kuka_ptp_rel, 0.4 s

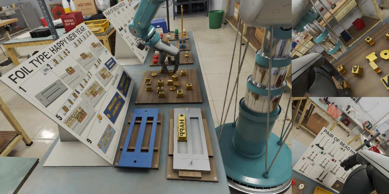R joints 42 8 -35 118 8 -114 38, 464 -89 320, 0 0 -100, 100 0 0, 96, tips 15 -12 123, 21 106 124, 4 106 125. L joints 65 15 -111 47 120 -75 -135, 382 152 23, -1 0 -100, 93 36 -1, 6, tips 15 -32 124, 15 -61 126, 7 -45 65. Torso joints 425. Base. Camera 170 821 379, 38 -73 -56, -92 -38 -13

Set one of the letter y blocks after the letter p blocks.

L: PTP_REL {A1 1.12, A2 1.14, A3 0.23, A4 2.70, A5 -0.27, A6 -0.07, A7 1.52}
L: GRIP(0.0)
